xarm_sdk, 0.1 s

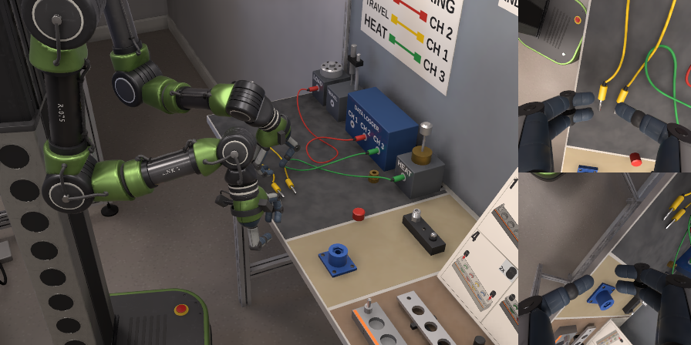R 419 -237 71, 41 26 -87, 36 83 42, 26, tips 0 -22 130, 12 21 130, -12 21 130. L 452 -4 57, 2 -1 -100, 90 44 1, 26, tips 0 22 130, 12 -21 130, -12 -21 131. Base. Camera 321 -1239 989, 6 80 -60, 100 -9 -2
right.set_servo_cartesian([419.2, -236.6, 70.7, 154.3, 14.4, 150.1])
right.set_gripper_position(177)
right.move_thumb(0.0, -22.2, 129.7)
right.move_index(11.5, 21.2, 130.3)
right.move_middle(-11.5, 21.0, 130.4)
left.set_servo_cartesian([451.7, -4.0, 57.2, 179.2, 1.2, 116.3])
left.set_gripper_position(175)
left.move_thumb(0.0, 22.1, 129.7)
left.move_index(11.5, -20.7, 130.4)
left.move_middle(-11.5, -21.0, 130.8)
base.move(0.0, 0.0, 0.0)

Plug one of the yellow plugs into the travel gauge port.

right.set_servo_cartesian([419.3, -236.4, 70.7, 154.4, 14.4, 150.1])
right.set_gripper_position(178)
right.move_thumb(0.0, -22.7, 129.3)
right.move_index(11.5, 21.4, 130.1)
right.move_middle(-11.5, 20.9, 130.4)
left.set_servo_cartesian([447.0, -9.2, 39.5, 180.1, -0.2, 111.3])
left.set_gripper_position(176)
left.move_thumb(0.0, 22.3, 129.8)
left.move_index(11.5, -20.8, 130.3)
left.move_middle(-11.5, -21.3, 130.9)
base.move(0.0, 0.2, 0.0)
